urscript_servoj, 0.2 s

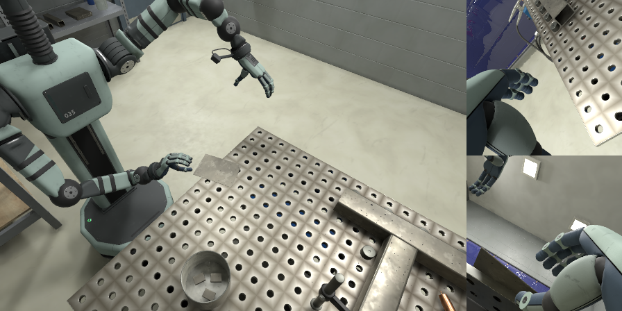R joints 38 2 77 73 -78 -4 -144, 477 137 0, 86 51 -7, 6 4 100, 40, tips 12 14 104, 18 66 105, 3 66 105, -10 66 102. L joints 152 53 41 90 65 -10 -49, 539 400 193, 0 0 -100, -98 -18 0, 81, tips 13 22 97, 18 -100 97, 4 -100 99, -11 -101 95. Torso joints 674. Camera 944 -214 716, -40 51 -76, 78 63 2
servoj([0.6585, 0.0334, 1.3441, 1.2727, -1.3602, -0.0728, -2.5051]) # right
rq_move(129) # right
set_thumb([0.012, 0.014, 0.104]) # right
set_index([0.018, 0.066, 0.105]) # right
set_middle([0.003, 0.066, 0.105]) # right
set_ring([-0.010, 0.066, 0.102]) # right
servoj([2.6502, 0.9280, 0.7073, 1.5667, 1.1275, -0.1678, -0.8498]) # left
rq_move(0) # left
set_thumb([0.013, 0.022, 0.097]) # left
set_index([0.018, -0.100, 0.097]) # left
set_middle([0.004, -0.100, 0.099]) # left
set_ring([-0.011, -0.101, 0.095]) # left
set_torso([0.674])

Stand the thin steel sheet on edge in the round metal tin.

servoj([0.6453, 0.0300, 1.3774, 1.2676, -1.3322, -0.0933, -2.5110]) # right
rq_move(148) # right
set_thumb([0.012, 0.018, 0.104]) # right
set_index([0.018, 0.061, 0.105]) # right
set_middle([0.003, 0.061, 0.105]) # right
set_ring([-0.010, 0.061, 0.102]) # right
servoj([2.6498, 0.9291, 0.7071, 1.5681, 1.1268, -0.1666, -0.8491]) # left
set_index([0.017, -0.100, 0.098]) # left
set_middle([0.003, -0.100, 0.099]) # left
